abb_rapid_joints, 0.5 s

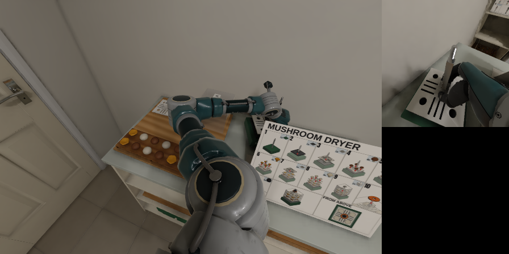R joints 66 47 112 101 -53 -48 12, -85 -730 121, 14 -45 -88, -95 -30 0, 23, tips 15 27 123, 24 65 124, 6 65 125, -10 43 56, -22 42 50. Torso joints 739. Base. Head -68 45. Camera 82 -78 614, 26 -65 -71, -93 -37 0
MoveAbsJ [66.5,47.5,111.9,101.4,-52.8,-47.9,11.6], vmax, fine, tool0;
g_MoveTo 22.9;
Set_thumb [15.3,27.4,123.5];
Set_index [23.9,65.3,124.4];
Set_middle [5.6,65.2,124.8];
Set_ring [-9.8,43.2,55.9];
Set_little [-22.0,42.2,50.5];
Set_torso [739.5];
Set_base [0.0,0.0,0.0];
Set_head [-68.0,45.0];

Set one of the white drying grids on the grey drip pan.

MoveAbsJ [66.4,47.4,112.3,101.3,-52.6,-47.8,11.5], vmax, fine, tool0;
g_MoveTo 29.8;
Set_thumb [15.1,23.3,123.7];
Set_index [24.0,69.6,124.4];
Set_middle [5.7,68.0,124.7];
Set_ring [-9.9,43.4,55.9];
Set_little [-21.7,42.2,50.4];
Set_base [-0.1,0.0,0.0];
